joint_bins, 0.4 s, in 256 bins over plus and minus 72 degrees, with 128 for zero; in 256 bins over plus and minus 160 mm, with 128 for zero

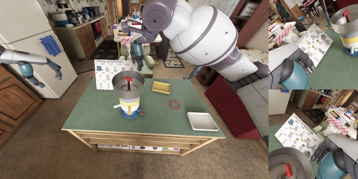R joints 101 34 -57 122 61 -101 58, 626 -15 1220, 0 -1 -100, 96 28 0, 56, tips 22 19 154, 30 95 155, 6 95 154. L joints 30 76 14 121 91 -80 -3, 551 435 1167, -1 1 -100, -84 54 1, 56, tips 22 -19 154, 30 -95 155, 6 -97 155. Torso joints 490. Base. Head 0 45. Camera 191 1 1458, 71 0 -71, 0 -100 0

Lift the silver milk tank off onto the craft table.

127 130 129 129 131 132 120 100 128 129 128 128 125 128 128 126 128 158 126 98 124 135 127 116 98 128 126 128 128 131 128 128 130 128 128 128 128 128 128 128
